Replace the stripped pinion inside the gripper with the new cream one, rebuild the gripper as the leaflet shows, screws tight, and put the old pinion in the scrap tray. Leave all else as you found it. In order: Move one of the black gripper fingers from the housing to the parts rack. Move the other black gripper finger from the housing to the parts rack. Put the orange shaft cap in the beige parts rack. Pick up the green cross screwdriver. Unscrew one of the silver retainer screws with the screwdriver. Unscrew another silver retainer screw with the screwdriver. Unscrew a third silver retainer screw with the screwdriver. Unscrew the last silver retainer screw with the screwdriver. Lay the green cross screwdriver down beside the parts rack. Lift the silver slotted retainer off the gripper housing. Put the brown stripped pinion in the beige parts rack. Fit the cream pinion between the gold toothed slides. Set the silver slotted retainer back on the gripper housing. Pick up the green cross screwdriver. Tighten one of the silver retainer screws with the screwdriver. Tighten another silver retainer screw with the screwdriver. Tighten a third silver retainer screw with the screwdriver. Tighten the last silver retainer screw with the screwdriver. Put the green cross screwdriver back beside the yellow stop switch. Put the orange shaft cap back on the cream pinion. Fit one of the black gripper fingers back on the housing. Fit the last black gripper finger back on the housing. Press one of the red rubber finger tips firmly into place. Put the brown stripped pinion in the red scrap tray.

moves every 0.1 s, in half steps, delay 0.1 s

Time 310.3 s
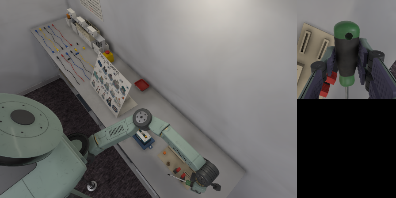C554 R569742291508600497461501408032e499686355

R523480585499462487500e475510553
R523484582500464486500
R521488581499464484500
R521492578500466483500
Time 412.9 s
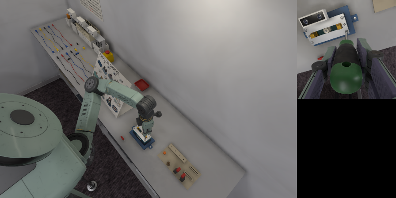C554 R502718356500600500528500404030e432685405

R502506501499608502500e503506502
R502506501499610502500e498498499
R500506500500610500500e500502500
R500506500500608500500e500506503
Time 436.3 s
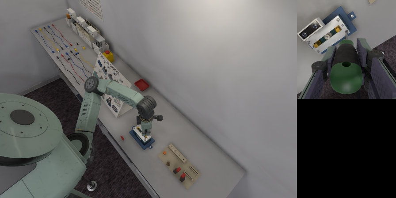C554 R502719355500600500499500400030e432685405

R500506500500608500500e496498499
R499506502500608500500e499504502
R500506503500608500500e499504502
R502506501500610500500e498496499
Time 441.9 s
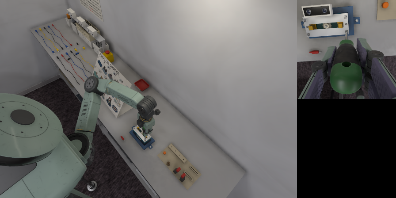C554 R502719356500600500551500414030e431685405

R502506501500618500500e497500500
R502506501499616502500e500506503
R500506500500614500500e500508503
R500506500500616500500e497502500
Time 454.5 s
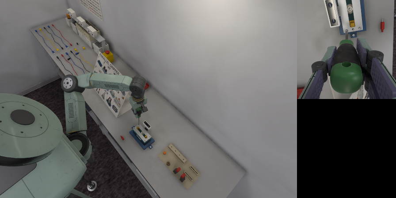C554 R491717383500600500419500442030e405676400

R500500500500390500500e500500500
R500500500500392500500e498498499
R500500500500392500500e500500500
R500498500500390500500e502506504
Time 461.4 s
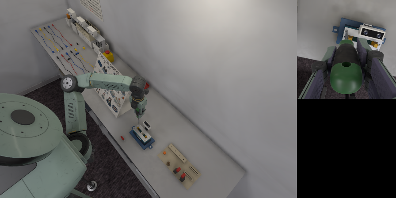C554 R491717383500600500586500449030e405676399

R500502500500398500500e498498499
R500506500500432500500e500506503
R500510500e505518511
R500508500e506516509
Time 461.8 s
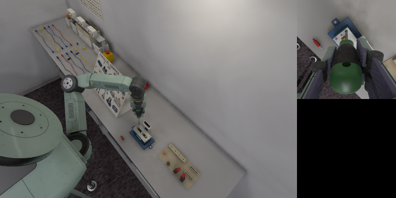C554 R491718383500600500600500506030e405676400

hold
R500502500500500500500
hold
R500502500500502500500
R500504500500516500500
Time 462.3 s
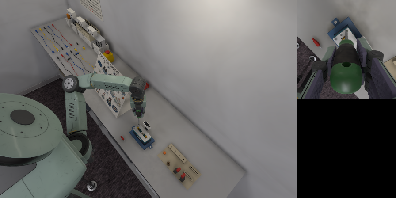C554 R491719383500600500600500506030e405678401

R502504501500536500500
R500504503500566500500
R500504503500592500500
R499504502498604499500e506526512
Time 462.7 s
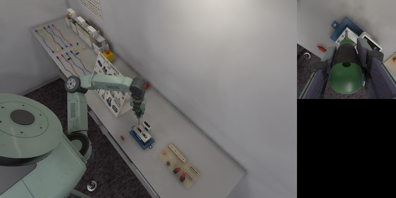C554 R491719383500600500596500473030e407682403

R500504500500610500500e500506503
R500504500500608500500e499504502
R500504500500608500500e500502500
R502504501500608500500e500506503
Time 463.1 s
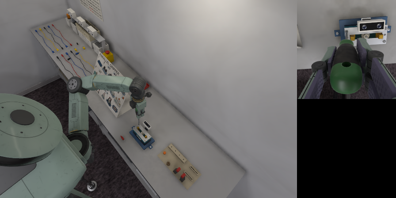C554 R491719383500600500550500413030e408685404

R500504500500606500500e499504502
R500504500500608500500e497500500
R500504500500608500500e499504502
R502504501500610500500e497500500
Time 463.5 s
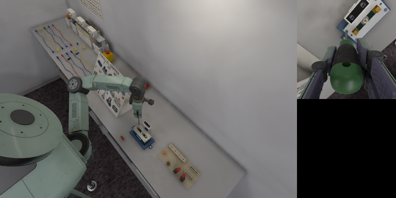C554 R491719383500600500476500403030e408685404

R502504501500610500500e499504502
R500504503500606500500e497504500
R500504500500608500500e497502500
R500504500500608500500e499504502
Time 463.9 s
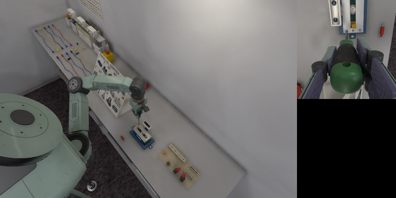C554 R492719383500600500415500447030e408686405

R500504500500608500500e497500500
R500504503500608500500e499504502
R500504503500606500500e497502500
R500504500500610500500e492494497
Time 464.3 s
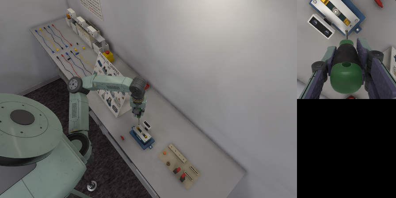C554 R491719383500600500402500520030e408686405

R500504500500610500500e497496498
R500504500500608500500e497500500
R502504501500610500500e501512506
R500504500500608500500e500508503
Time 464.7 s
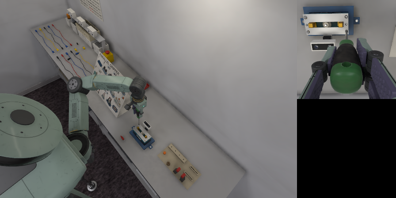C554 R491719383500600500445500583030e408685404

R500502500500602500500
R500496500500566500500e507516507
R500490500500520500500
R498490499500462500500
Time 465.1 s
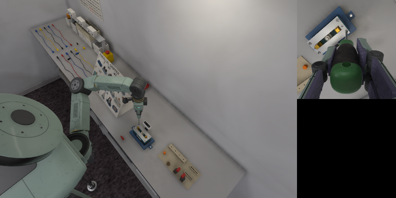C554 R492718383499600500498500600030e410688406

R498496499501416498500
R500498500501392498500
R500498500500390500500
R500498500498390499500e485464480
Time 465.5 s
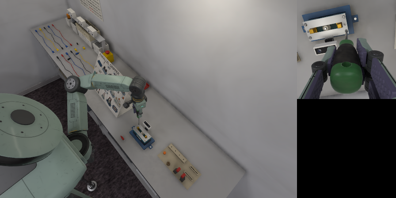C554 R491717383500600500443500582030e407681402

R500500500500390500500e493484490
R500500500500388500500e499502502
R500500500500390500500e498498499
R500500500500390500500e497496498
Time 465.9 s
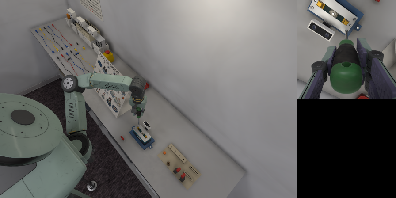C554 R491717383500600500401500517030e405677400

R500500500500390500500e502504501
R500500500500388500500e500500500
R500500500500392500500e498496499
R500498500500390500500e499502502
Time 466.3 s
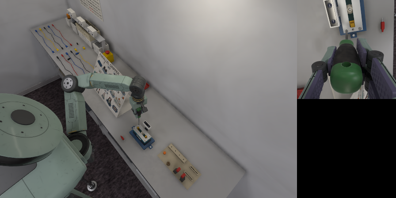C554 R491717383500600500418500442030e405677400

R500500500500388500500e502508504
R500500500500390500500e498498499
R500498500500392500500e498496499
R500498500500388500500e502502501
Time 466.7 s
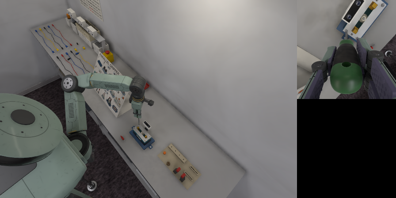C554 R491717383500600500483500401030e405676400

R500500500500388500500e500498497
R500500500500388500500e500498497
R500500500500392500500e500502503
R500500500500392500500e500504503
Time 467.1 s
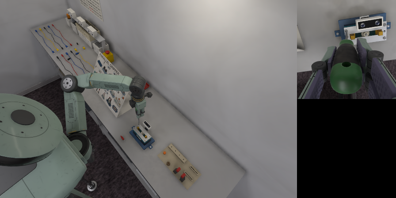C554 R491717383500600500560500420030e405676399

R500500500500390500500e502500501
R500500500500390500500e498494496
R500500500500396500500e502502501
R500506500499436502500e504514508
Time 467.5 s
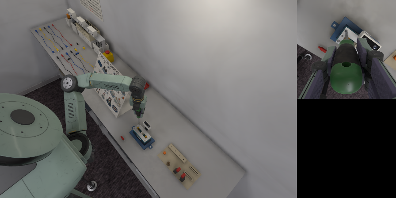C554 R491717383500600500599500486030e405676400

R500510500500474500500
R500508500
R500504500500500500500
hold
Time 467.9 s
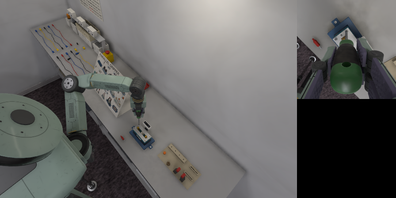C554 R491719383500600500600500505030e405678401

hold
R500504500500516500500
R500504500500536500500
R502504501500566500500
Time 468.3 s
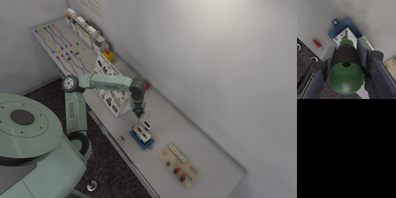C554 R491719383500600500600500498030e405678401

R500504503500590500500
R500504503500606500500e508534516
R500504500498608499500e504520508
R500504500500606500500e500506503
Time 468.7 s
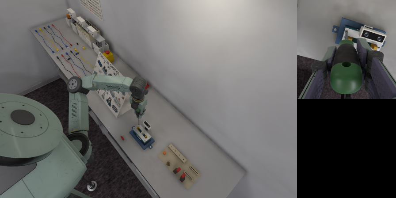C554 R492719384500600500579500439030e408685404

R500504500500608500500e497500500
R500504500500608500500e500506503
R500504500500608500500e497502500
R502504501500608500500e499504502
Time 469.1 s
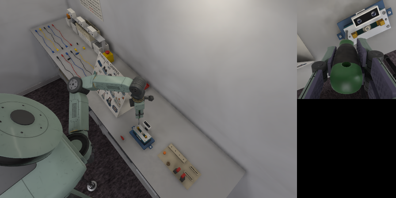C554 R491719383500600500514500401030e408686405

R499504502498608499500e497502500
R499504502500608500500e497500500
R500504500500608500500e499504502
R502504501500608500500e500500500
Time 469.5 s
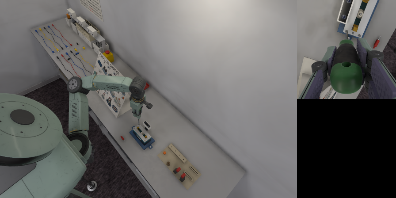C554 R491719383500600500441500419030e408686405

R502504501500610500500e495494497
R500504500500608500500e497502500
R500504500500608500500e497496498
R500504500500608500500e499502502
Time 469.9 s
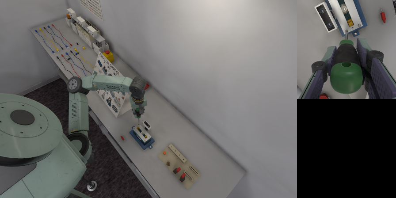C554 R491719383500600500401500483030e408685404

R499504502500608500500e499504502
R500504500500608500500e498500499
R502504501500608500500e502504501
R502504501500610500500e497500500
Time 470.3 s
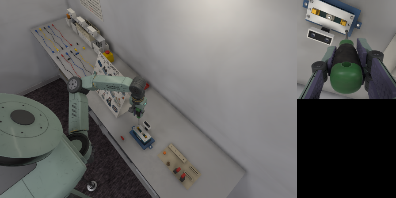C554 R491719383500600500417500556030e408685404

R502504501500608500500e504510505
R500504500501608498500e501514506
R500502500501602498500e504514505
R500496500500564500500
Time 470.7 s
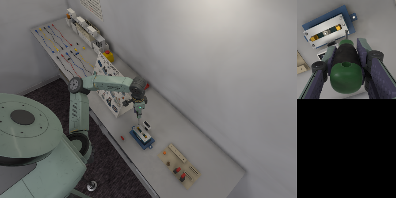C554 R491719383500600500480500598030e409687405

R500490500500520500500
R500490500500462500500
R498494499500416500500e479452478
R500498500500396500500e481456479
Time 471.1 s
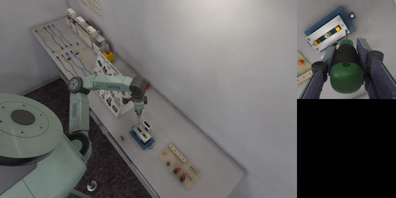C554 R492717383500600500478500598030e409686405

R500500500501392498500
R500500500500390500500e486474485
R500498500500390500500e492478487
R500498500500390500500e498494496
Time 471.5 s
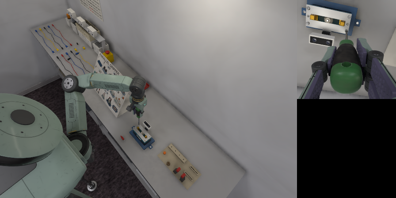C554 R491717383500600500416500554030e405677400

R500500500500390500500e499502502
R500500500500390500500e498498499
R500500500500390500500e498498499
R500500500500390500500e499504502
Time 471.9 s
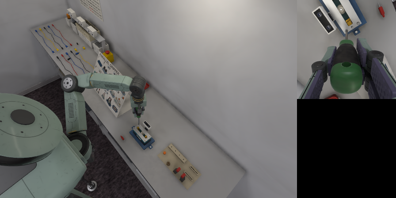C554 R491717383500600500403500477030e405676400

R500500500500392500500e500504503
R500500500500390500500e500500500
R500500500500390500500e500500500
R500500500500388500500e498498499
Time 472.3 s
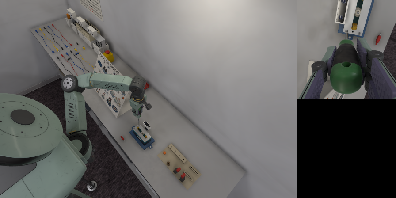C554 R491717383500600500447500415030e405676400

R500500500500390500500e500500500
R500500500500390500500e502506504
R500500500500392500500e500500500
R500498500500388500500e500496497
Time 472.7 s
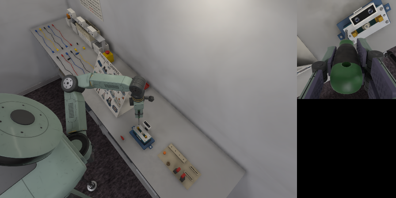C554 R492718383500600500524500403030e405677400

R498498499500390500500e502502501
R500498500500392500500e500500500
R500500500500392500500e500496497
R500500500499390502500e501498498
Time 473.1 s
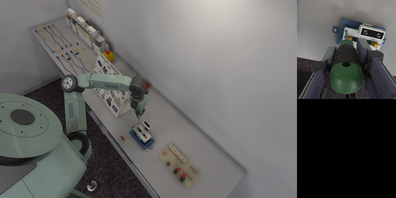C554 R491717383500600500586500449030e405677400

R500500500500396500500e502506504
R500506500500434500500
R500510500500476500500
R500508500
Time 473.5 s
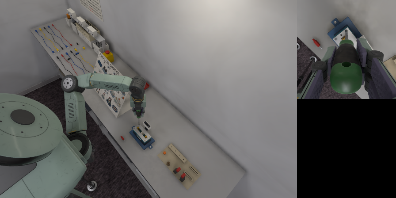C554 R491718383500600500600500505030e405677400

hold
hold
R500504500500516500500
R502504501500536500500
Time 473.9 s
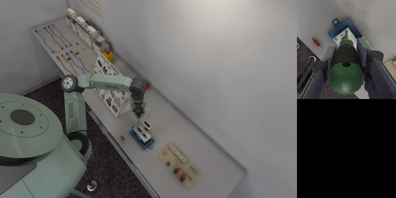C554 R491719383500600500600500505030e405677400

R500504503500566500500e514542522
R500504503498590499500
R499504502498604499500e512540518
R500504500500606500500e507522510
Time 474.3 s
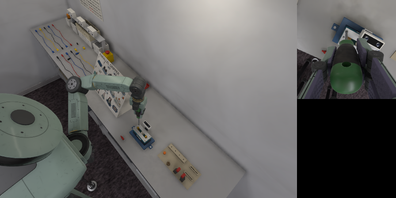C554 R491719384500600500589500455030e407684404

R500504500500608500500e499504502
R500504500500610500500e499504502
R499504502498610499500e497502500
R500504500500606500500e495494497
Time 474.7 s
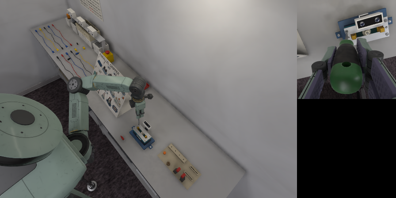C554 R491719383500600500533500405030e408686405

R500504500500608500500e498498499
R500504500500608500500e500500500
R502504501500610500500e500500500
R502504501500610500500e500506503
